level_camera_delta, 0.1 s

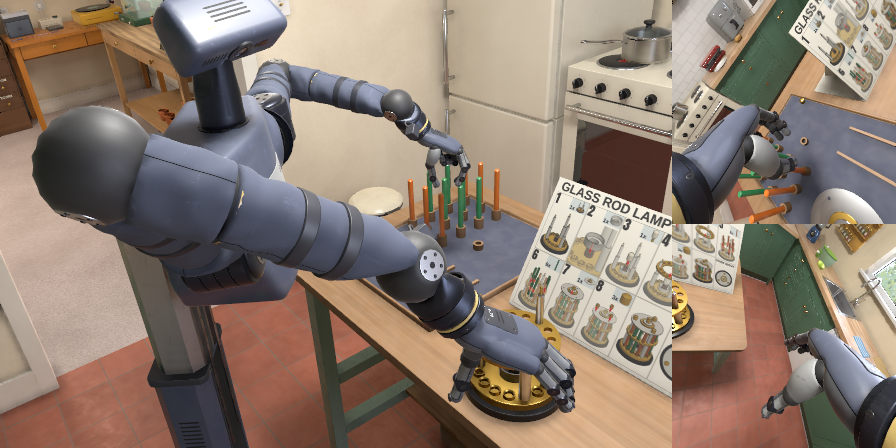R 142 552 541, 0 100 0, 100 0 -3, 96, tips 15 -12 123, 21 106 124, 4 106 125, -13 107 122, -28 104 102. L 192 667 1334, 1 100 0, -100 1 -4, 34, tips 15 -22 124, 24 -71 125, 6 -72 126, -10 -40 66, -21 -39 59. Base. Camera 892, -5 49 87, 99 11 0

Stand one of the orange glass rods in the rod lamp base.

R500500500 L497505534500489501499t500500500i500501500r500500500l501500501 B500500500
